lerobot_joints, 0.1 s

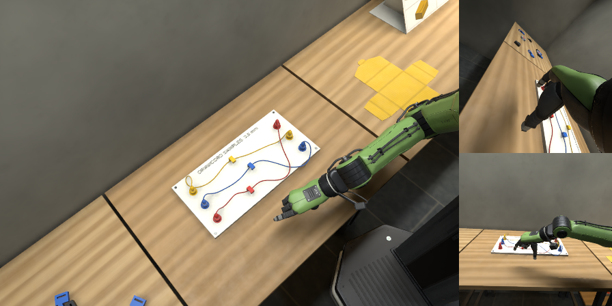R joints -20 26 123 -52 19, 419 -284 95, 24 -18 -95, 97 -1 24, 63, tips 15 -6 125, 15 99 125, 6 44 74, -10 40 66. Torso joints 793. Base. Camera 684 17 1104, -16 -48 -86, -91 41 -6
{"j1.pos": -20.4, "j2.pos": 26.0, "j3.pos": 122.6, "j4.pos": -52.5, "j5.pos": 18.7, "grip.pos": 65, "thumb_x.pos": 14.7, "thumb_y.pos": -6.1, "thumb_z.pos": 124.7, "index_x.pos": 15.2, "index_y.pos": 99.2, "index_z.pos": 125.4, "middle_x.pos": 6.0, "middle_y.pos": 43.8, "middle_z.pos": 74.4, "ring_x.pos": -9.9, "ring_y.pos": 40.3, "ring_z.pos": 65.8, "t1.pos": 793.0, "forward.pos": 0.0, "left.pos": 0.0, "turn_left.pos": 0.0}

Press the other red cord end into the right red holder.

{"j1.pos": -20.3, "j2.pos": 21.4, "j3.pos": 125.3, "j4.pos": -53.7, "j5.pos": 18.5, "grip.pos": 65, "thumb_x.pos": 14.8, "thumb_y.pos": -6.2, "thumb_z.pos": 124.7, "index_x.pos": 15.3, "index_y.pos": 99.1, "index_z.pos": 125.4, "middle_x.pos": 6.1, "middle_y.pos": 43.7, "middle_z.pos": 74.7, "ring_x.pos": -9.9, "ring_y.pos": 40.3, "ring_z.pos": 66.3, "t1.pos": 793.0, "forward.pos": -0.2, "left.pos": 0.0, "turn_left.pos": 0.0}
